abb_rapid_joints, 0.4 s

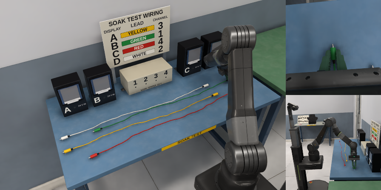R joints 27 46 79 -30 48 85, 533 -393 16, -2 -41 -91, -100 5 0, 13. Torso joints 380. Base. Camera -248 545 881, 69 -33 -65, -47 -88 -5
MoveAbsJ [26.6,46.4,79.0,-30.1,48.4,85.2], vmax, fine, tool0;
g_MoveTo 12.6;
Set_torso [380.0];
Set_base [0.0,0.0,0.0];

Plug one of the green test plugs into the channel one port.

MoveAbsJ [26.4,43.5,76.9,-28.1,52.8,82.2], vmax, fine, tool0;
g_MoveTo 0.0;
Set_base [-0.1,-0.1,0.0];
